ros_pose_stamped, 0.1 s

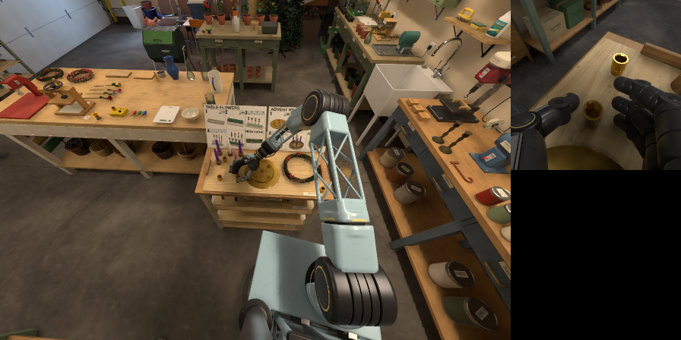R 546 469 53, -52 62 -58, 77 64 0, 46, tips 0 -36 176, 30 33 178, 0 33 178, -30 39 177. Camera 9 220 965, 55 13 -83, 23 -97 0
pose: {position: {x: 0.5461, y: 0.4689, z: 0.0531}, orientation: {x: -0.376, y: -0.806, z: -0.193, w: 0.415}}
gripper: {position: 0.0456}
thumb: {thumb_x: 0.0000, thumb_y: -0.0356, thumb_z: 0.1762}
index: {index_x: 0.0303, index_y: 0.0329, index_z: 0.1779}
middle: {middle_x: 0.0000, middle_y: 0.0333, middle_z: 0.1778}
ring: {ring_x: -0.0303, ring_y: 0.0393, ring_z: 0.1774}

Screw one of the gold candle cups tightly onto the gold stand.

pose: {position: {x: 0.5462, y: 0.4691, z: 0.0527}, orientation: {x: -0.376, y: -0.806, z: -0.193, w: 0.415}}
gripper: {position: 0.0462}
thumb: {thumb_x: 0.0000, thumb_y: -0.0360, thumb_z: 0.1761}
index: {index_x: 0.0303, index_y: 0.0332, index_z: 0.1778}
middle: {middle_x: 0.0000, middle_y: 0.0335, middle_z: 0.1777}
ring: {ring_x: -0.0303, ring_y: 0.0383, ring_z: 0.1786}
